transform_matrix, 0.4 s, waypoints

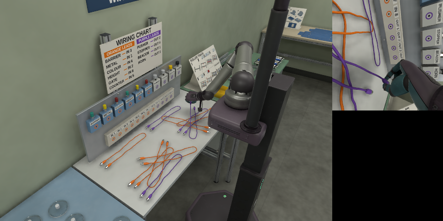R 495 -286 70, 29 -56 -77, 93 35 10, 2, tips 13 34 124, 16 58 126, 6 44 67, -10 40 59, -21 40 53. Base. Camera -254 1022 1055, 49 -66 -58, -80 -59 0
matrix: -0.213 0.932 0.293 0.495 0.751 0.348 -0.561 -0.286 -0.625 0.100 -0.774 0.070; gripper: 0.002; thumb: 0.013 0.034 0.124; index: 0.016 0.058 0.126; middle: 0.006 0.044 0.067; ring: -0.010 0.040 0.059; little: -0.021 0.040 0.053
base: 0.000 0.000 0.000

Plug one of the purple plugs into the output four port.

matrix: -0.368 0.660 0.655 0.520 0.506 0.733 -0.454 -0.278 -0.780 0.165 -0.604 0.124; gripper: 0.000; thumb: 0.016 0.057 0.116; index: 0.020 0.033 0.116; middle: 0.006 0.045 0.063; ring: -0.010 0.041 0.057; little: -0.021 0.041 0.052
